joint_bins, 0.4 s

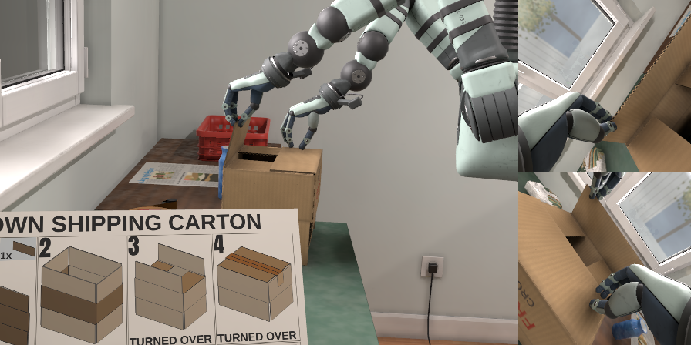R joints 138 16 55 125 47 21 -1, 477 -22 969, 17 5 -98, 95 27 18, 12, tips 13 26 105, 17 51 106, 4 51 105, -10 52 102. L joints 161 -12 -4 114 -8 3 9, 563 175 1039, 22 0 -98, -98 1 -22, 0, tips 14 -34 103, 18 -44 105, 5 -43 104, -10 -42 101. Torso joints 672. Base. Camera 172 1653 1274, 22 -95 -22, -97 -23 4

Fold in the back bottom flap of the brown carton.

127 128 128 127 128 128 127 48 127 130 128 128 128 128 128 128 128 128 128 128 135 130 139 157 139 158 128 0 128 128 128 128 127 129 128 128 128 128 127 128 128 128 128 128
